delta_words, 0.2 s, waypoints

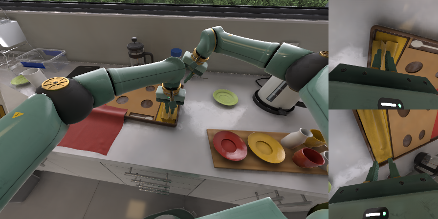R 92 345 517, -39 90 17, -89 -42 19, 28. L 27 413 363, 1 100 3, -98 0 21, 12. Base. Head -12 48. Camera 455, 0 74 67, 100 0 0

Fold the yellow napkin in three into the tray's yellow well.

R up 1 tipaway 0 L left 7 down 2 tipright 1 open 4 B500501500 E501500
